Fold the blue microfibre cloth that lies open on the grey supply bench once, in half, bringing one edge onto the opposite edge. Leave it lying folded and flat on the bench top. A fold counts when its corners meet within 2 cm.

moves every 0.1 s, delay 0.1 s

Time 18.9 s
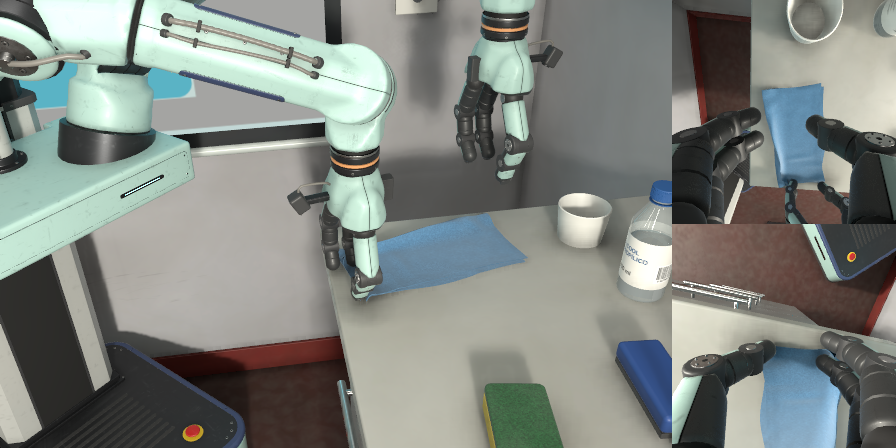C532 R502632431498600506472494596052t500479676i515554680m485553680e418540422 L553604463500600500528500404050t500537676i515464678m485464678e477526507

Rm500509498
Ri500505499
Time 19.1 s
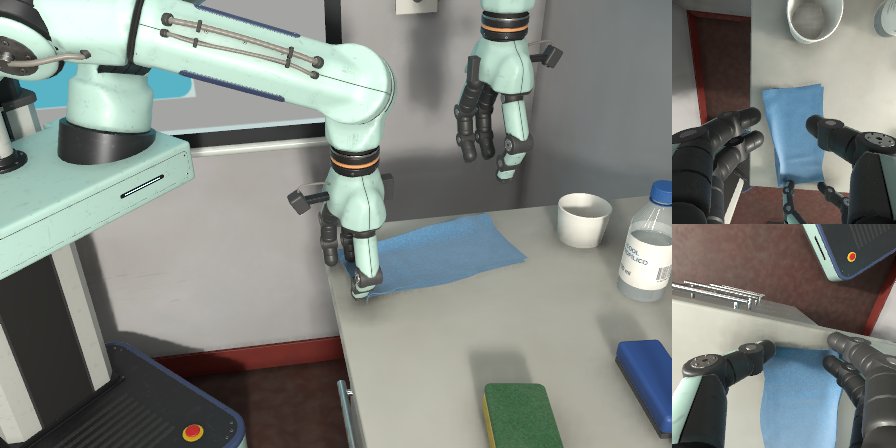C532 R502632431498600506472494596060t500479676i515562679m485561679e418540422 L553604463500600500528500404050t500537676i515464678m485464678e477526507

hold
hold
R500498501499500500500 L495504497499500500500
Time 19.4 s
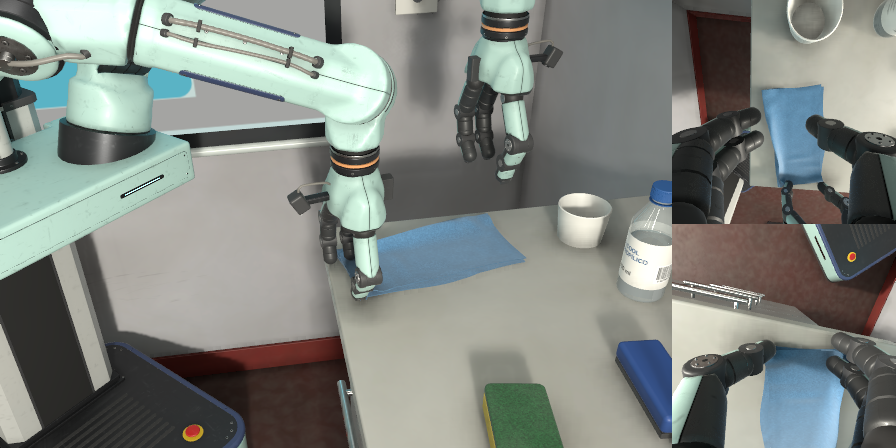C532 R502632431498600506472494596063t500479676i515565679m485564678e418540422 L553604463500600500528500404050t500537676i515464678m485464678e477526507

R500495501498500499500 L489509493
R502490501497500498500 L481515488499500499500
